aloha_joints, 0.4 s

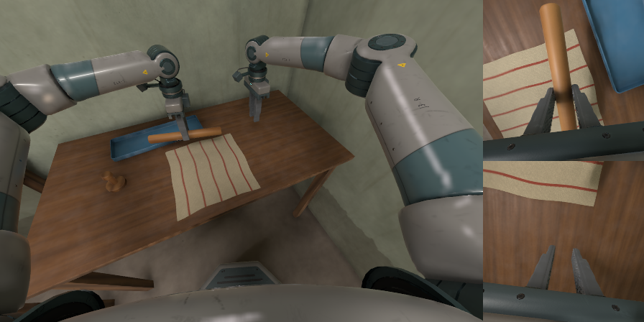R joints 98 15 -106 63 -77 82 -64, 748 -102 921, 0 0 -100, 94 34 0, 32. L joints 93 34 -92 94 -87 91 -22, 641 184 929, -2 1 -100, 99 15 -2, 33. Torso joints 657. Base. Camera 133 -5 1376, 62 -4 -78, -6 -100 0
[1.621, 0.597, -1.598, 1.636, -1.522, 1.591, -0.382, 0.25, 1.719, 0.261, -1.852, 1.105, -1.337, 1.423, -1.113, 0.25, 0.657, 0.000, 0.000, 0.000]

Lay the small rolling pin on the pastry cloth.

[1.521, 0.520, -1.630, 1.620, -1.620, 1.488, -0.133, 0.15, 1.719, 0.263, -1.852, 1.108, -1.337, 1.422, -1.112, 0.25, 0.657, 0.000, 0.000, 0.000]
